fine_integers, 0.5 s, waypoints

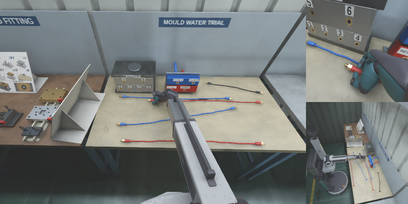R 768 190 -1, -5 47 -88, 100 1 -5, 0, tips 18 34 105, 19 59 102, 7 32 78, -9 29 71, -17 31 61. Base. Camera 32 173 823, 66 1 -75, 2 -100 0
76794,19014,-68,-19278,-19314,-4350,0,1834,3411,10519,1904,5904,10242,668,3244,7818,-861,2908,7101,-1673,3090,6145,0,0,0

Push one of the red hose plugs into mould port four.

76706,19014,1474,-20172,-18371,-4576,0,1980,5485,9028,2247,4175,9079,676,3149,7039,-846,2821,6373,-1635,3090,5548,-24,-14,1
